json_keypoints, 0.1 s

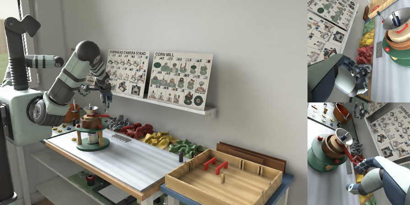R 432 -97 283, 0 0 -100, 74 67 0, 39, tips 13 13 105, 20 65 106, 5 65 105, -8 34 55. L 531 262 281, 0 1 -100, -71 70 0, 9, tips 14 -23 91, 15 -53 91, 5 -37 57, -8 -35 51. Base. Camera -375 -1211 657, 70 66 -25, 68 -73 -1
{"right": {"points": [431.6, -97.7, 403.5, 410.1, -117.5, 283.3, 454.1, -77.5, 283.6], "thumb": [12.6, 13.2, 104.5], "index": [20.2, 65.0, 105.5], "middle": [5.0, 65.4, 105.0], "ring": [-8.3, 33.6, 55.5]}, "left": {"points": [530.6, 261.2, 400.6, 520.4, 272.0, 280.7, 541.1, 251.7, 280.6], "thumb": [13.9, -23.2, 90.9], "index": [14.8, -52.5, 91.1], "middle": [5.0, -37.1, 56.8], "ring": [-8.4, -34.6, 50.6]}, "base": [0.0, 0.0, 0.000]}

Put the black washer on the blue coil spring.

{"right": {"points": [431.6, -97.5, 403.5, 410.1, -117.2, 283.3, 454.0, -77.4, 283.6], "thumb": [12.6, 12.9, 104.5], "index": [20.2, 64.5, 105.5], "middle": [5.0, 64.9, 105.0], "ring": [-8.3, 33.8, 54.9]}, "left": {"points": [513.8, 221.6, 414.9, 504.7, 230.8, 294.9, 522.7, 213.1, 294.9], "thumb": [13.9, -26.2, 88.9], "index": [14.8, -49.5, 90.1], "middle": [5.0, -36.5, 56.2], "ring": [-8.4, -34.6, 50.7]}}
